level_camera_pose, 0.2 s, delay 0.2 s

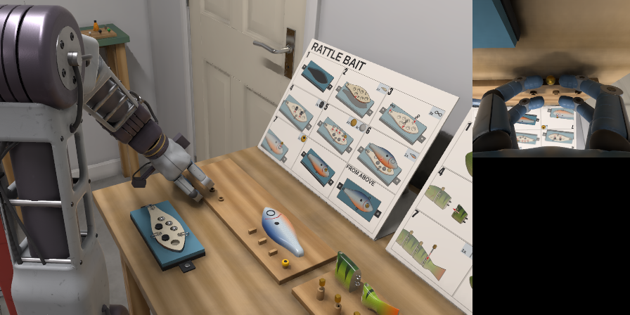R -80 577 869, 51 80 30, -51 0 86, 22, tips 18 -19 130, 18 19 130, -18 19 131, -18 -19 131. Camera 589, 0 50 86, 100 0 0
R480644467551580530449500586022t500500500i500500500m500500500r500500500

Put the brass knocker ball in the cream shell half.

R480644467551581530449500586013t500505500i500495500m500495500r500505500
